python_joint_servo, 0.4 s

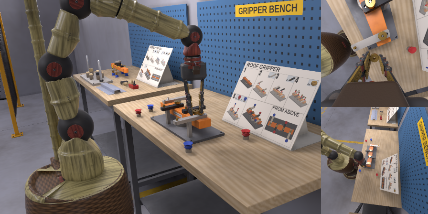R joints 12 -9 25 100 -1 63 -81, 480 -98 149, 0 -1 -100, 94 -35 0, 28. Torso joints 80. Base. Camera -117 -1114 521, 39 88 -29, 90 -43 -8
arm.servo_j([0.210, -0.148, 0.430, 1.752, -0.012, 1.107, -1.417])
arm.gripper.move(0.028)
torso.move(0.080)
base.move(0.000, 0.000, 0.000)

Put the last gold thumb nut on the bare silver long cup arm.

arm.servo_j([-0.032, -0.133, 0.414, 1.723, 0.004, 1.137, -2.012])
arm.gripper.move(0.014)
